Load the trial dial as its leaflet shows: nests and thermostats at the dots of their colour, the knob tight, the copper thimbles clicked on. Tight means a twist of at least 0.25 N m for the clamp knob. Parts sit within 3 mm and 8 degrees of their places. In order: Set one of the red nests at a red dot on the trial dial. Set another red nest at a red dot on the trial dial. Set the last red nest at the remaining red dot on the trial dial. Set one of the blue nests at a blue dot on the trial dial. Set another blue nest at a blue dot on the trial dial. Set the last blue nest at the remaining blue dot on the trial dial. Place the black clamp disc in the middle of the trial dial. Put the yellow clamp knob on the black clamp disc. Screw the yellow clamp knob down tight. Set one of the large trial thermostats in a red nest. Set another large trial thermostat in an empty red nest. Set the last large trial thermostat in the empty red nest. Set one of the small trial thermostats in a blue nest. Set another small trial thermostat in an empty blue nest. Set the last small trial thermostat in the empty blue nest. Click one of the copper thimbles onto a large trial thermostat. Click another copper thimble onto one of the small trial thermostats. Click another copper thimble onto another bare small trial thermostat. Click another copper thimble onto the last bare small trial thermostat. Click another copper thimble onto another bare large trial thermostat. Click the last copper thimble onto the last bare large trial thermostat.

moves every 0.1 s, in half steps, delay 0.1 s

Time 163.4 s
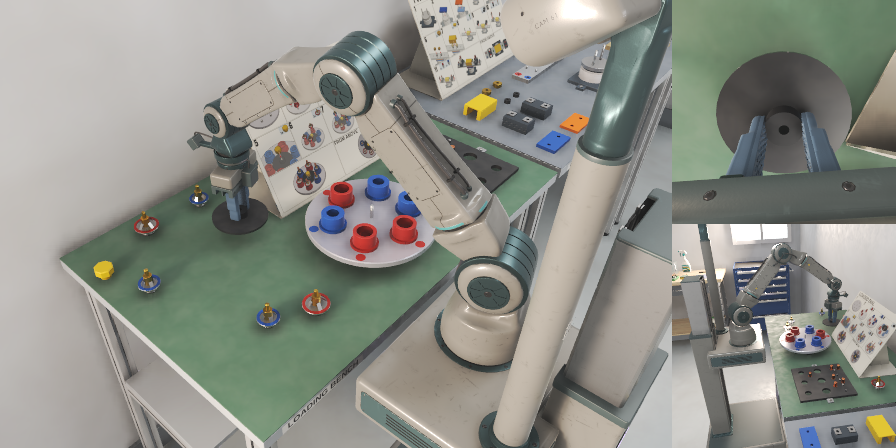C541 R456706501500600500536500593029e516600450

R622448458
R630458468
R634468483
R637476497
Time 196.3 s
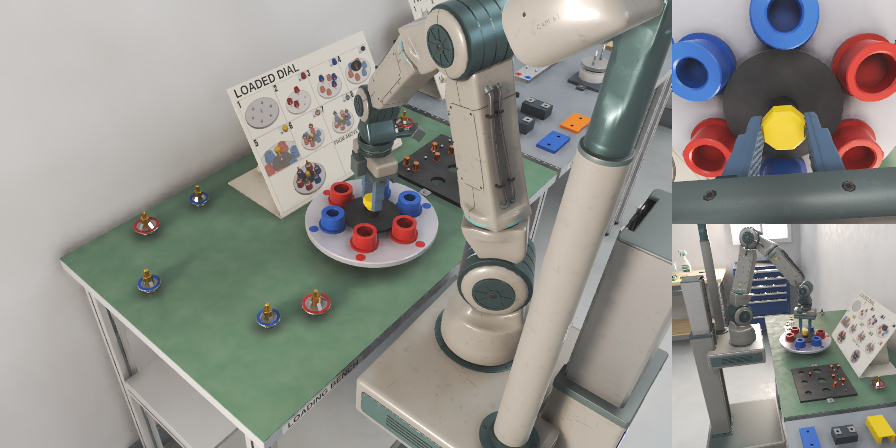C541 R521702501499600501519501402034e545586439

R501500503499622497500
R501500503499622497500
R501500503497622497500
R499500502497622497500e459510484
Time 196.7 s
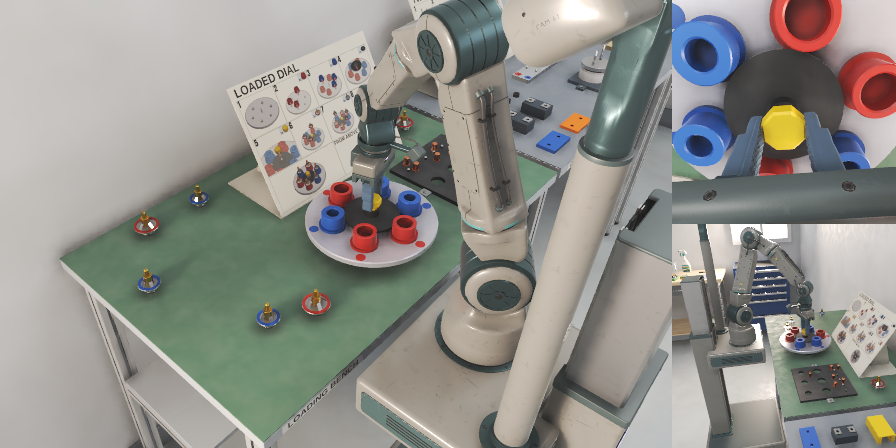C541 R521703502499600501439500421034e541587437

R500500500499614497500e443516475
R499500502500574500500e451516478
R499498502500530500500
hold
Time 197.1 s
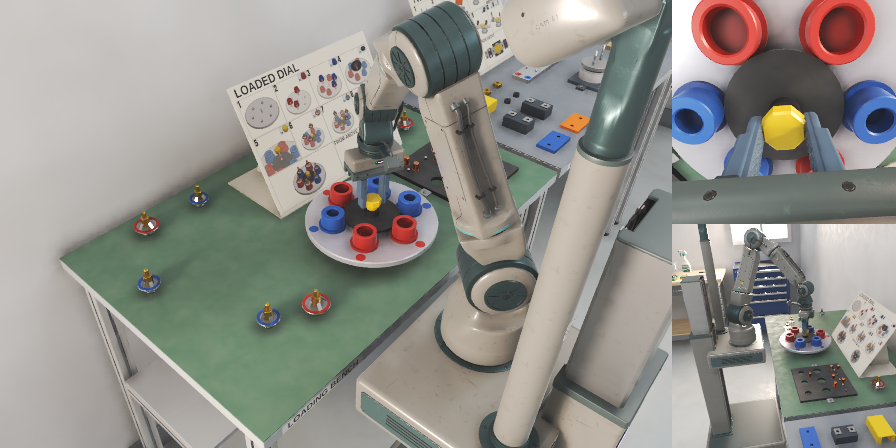C541 R521703502500600500407500463034e533589433

hold
R499498502498500499512
hold
R500500500500492500500
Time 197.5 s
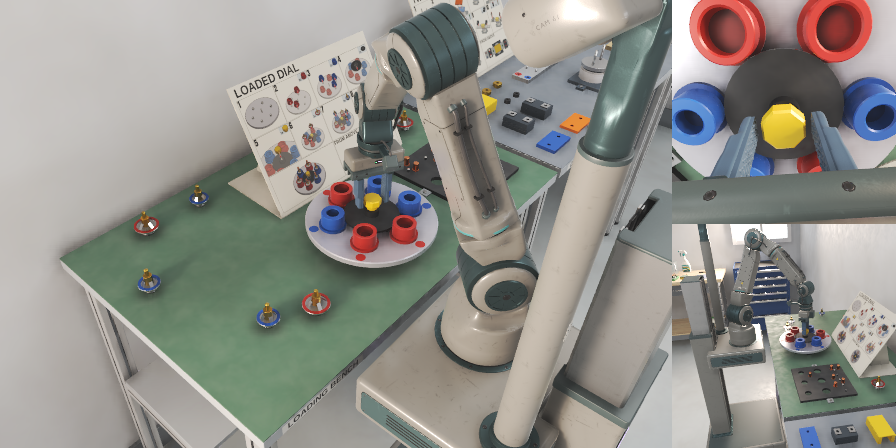C541 R521702502500600500407500464046e533589434

R501502498500454500500e503498499
R503500499500410500500
R500500500500386500500
R500500500499380502500
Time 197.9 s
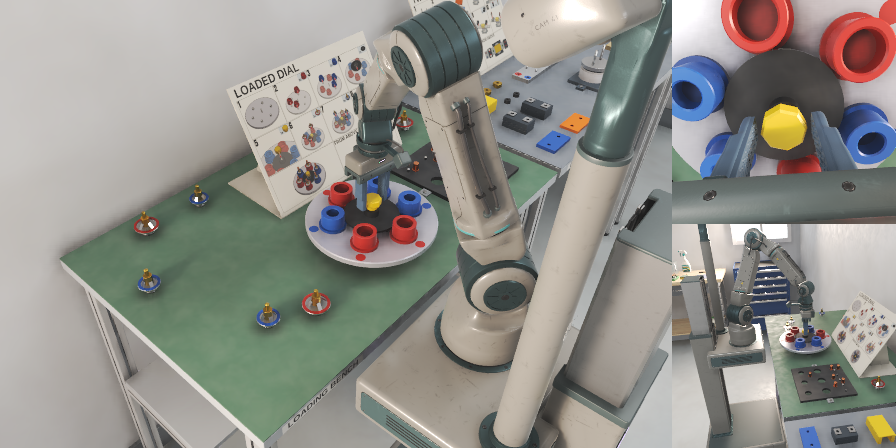C541 R521702502500600500437500422046e537588435

R500500500499380502500
R500500500500380500500
R500500500500380500500
R500500500497380501500
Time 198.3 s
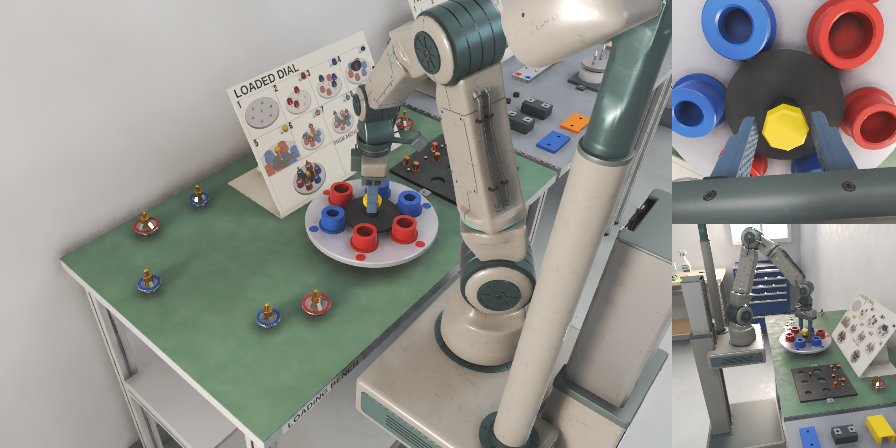C541 R521703502500600500517500401046e543586438

R500500500497382501500
R500500500499382502500
R501500498499380502500
R500500500500380500500
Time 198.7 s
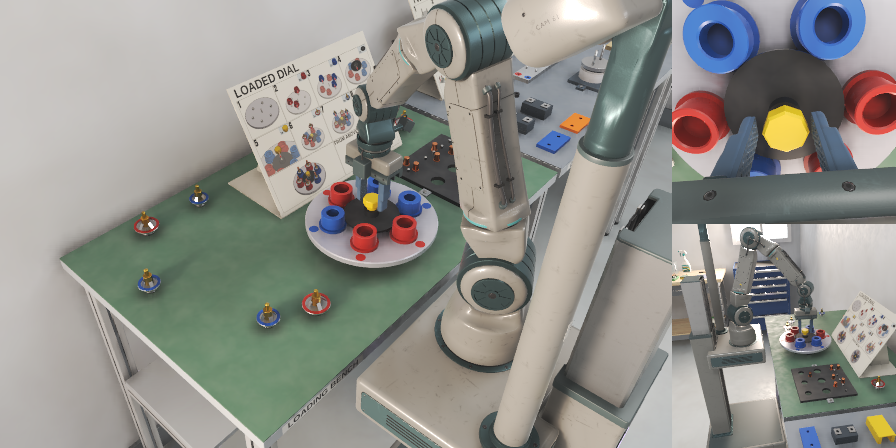C541 R521703502500600500585500447046e546586440

R500500500500380500500
R500498500500380500500
R500498500499382502500
R500500500499382502500
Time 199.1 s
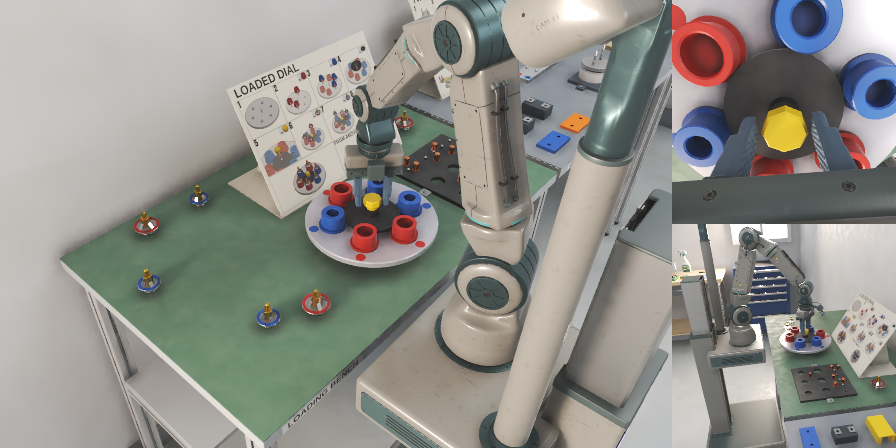C541 R521702502500600500596500529046e549585441

R500502500500380500500
R500500500500380500500
R500500500500380500500
R500500500499380502500
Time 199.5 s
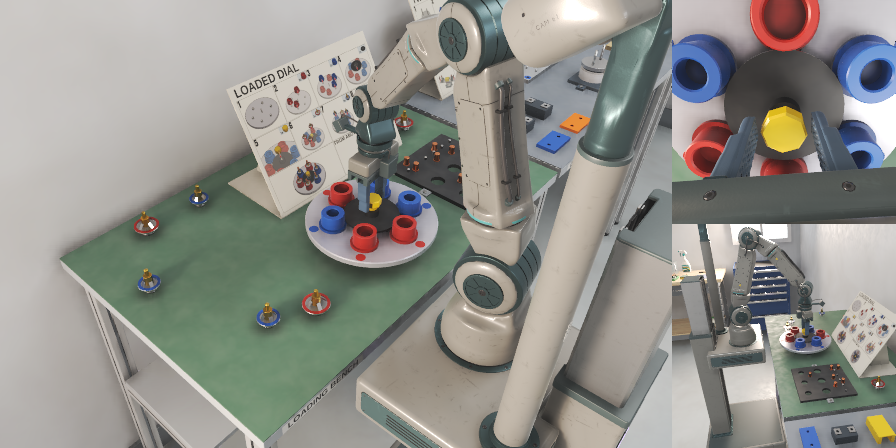C541 R521702502500600500542500591046e550585442

R500500500500380500500
R499498502500382500500
R500500500500382500500
R500500500497380501500
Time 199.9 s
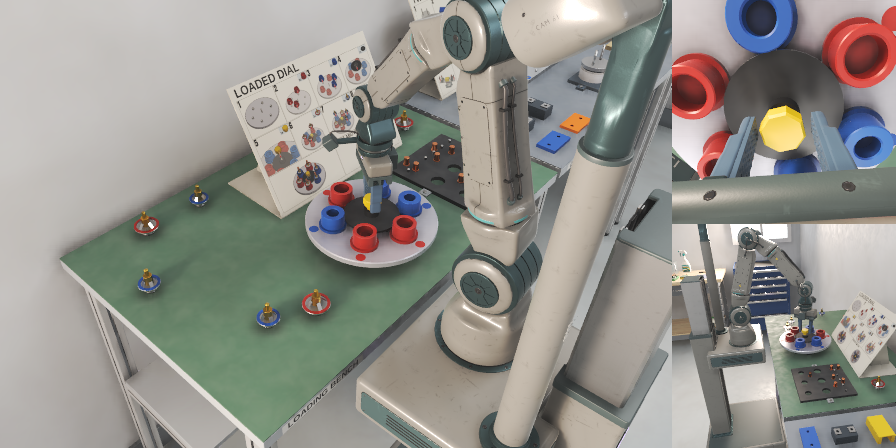C541 R521702502500600500461500592046e552585443

R500500500499380502500
R500500500500388500500
R501500498500428500500
R500500500500470500500
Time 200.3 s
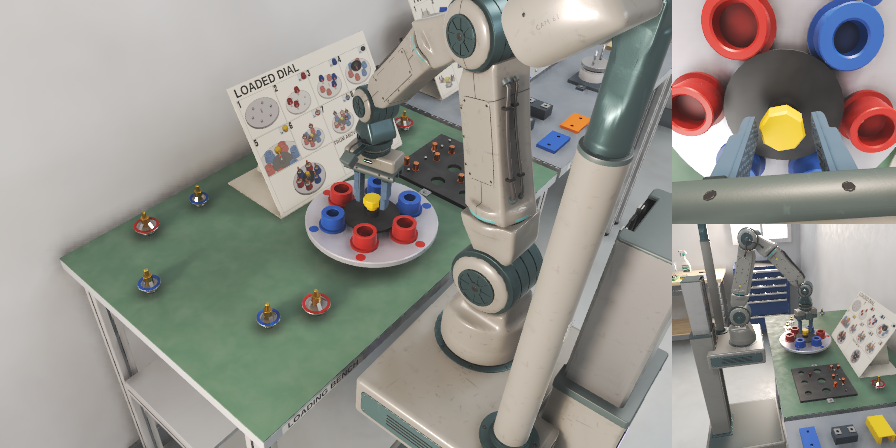C541 R521702502500600500409500542046e553585444

hold
hold
R500500500500502500478
hold
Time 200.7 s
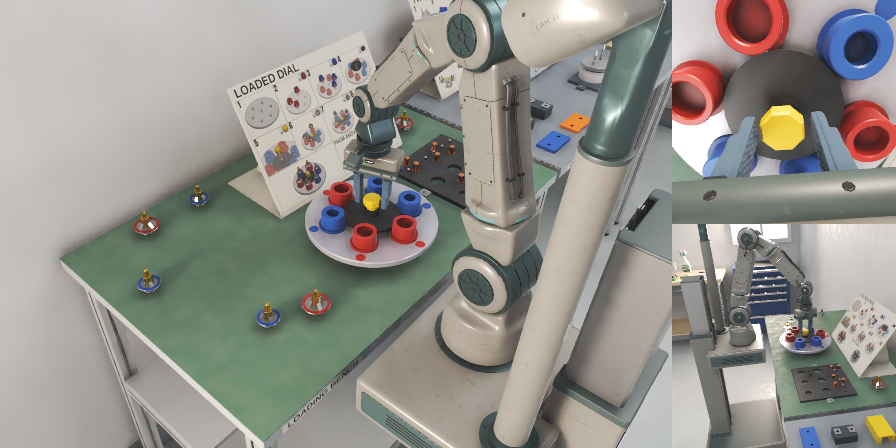C541 R521702502500600500409500540034e553585444

hold
hold
R497500501500508500500
R499500502500546500500
R499500502500590500500
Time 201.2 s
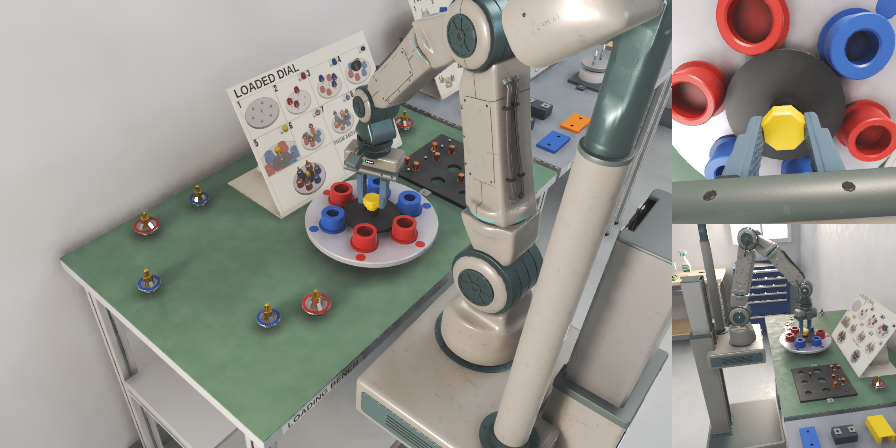C541 R521702502500600500411500545034e552585444

R497500501500616500500
R497500501501620498500
R497500501501622498500e488500492
R497500501501622498500
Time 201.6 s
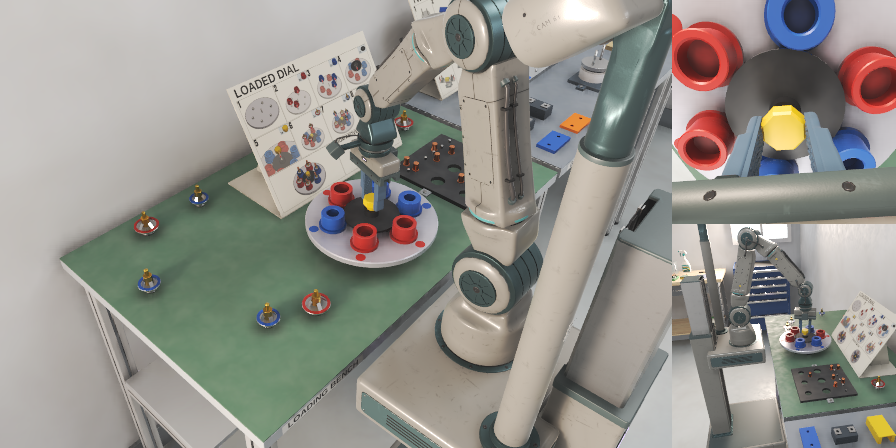C541 R521703501499600500468500595034e551585443

R497500501501622498500
R499500502501622498500
R499500502501622498500
R498500504501620498500
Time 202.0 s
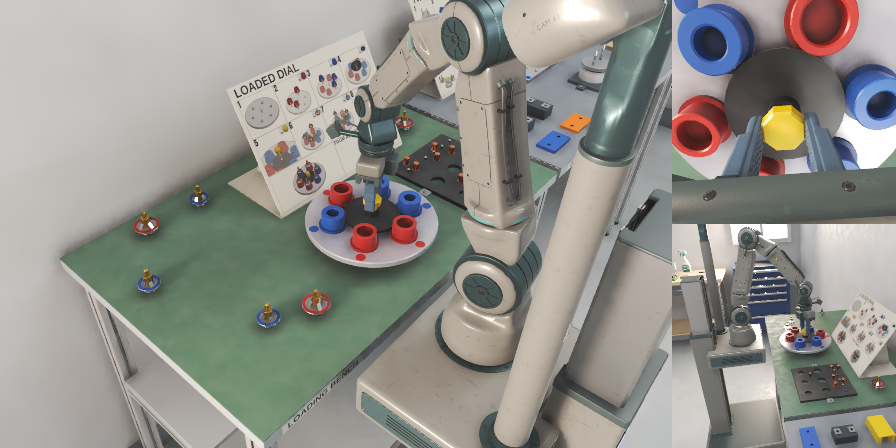C541 R521703501499600500550501587034e550585442

R498500504499622497500
R498500504499622497500
R498500504499622497500
R498500504501622498500
